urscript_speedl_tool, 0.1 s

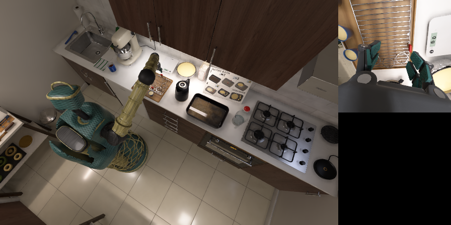R -176 1385 1060, -1 100 0, 78 1 62, 76. Base. Camera 1544, -3 92 40, 100 3 0

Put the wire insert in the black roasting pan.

speedl(in_tool([0.012, 0.146, 0.057, 0.03, 0.03, -0.86]), a=5)
rq_move(92)
set_base([0.000, 0.000, 0.00])
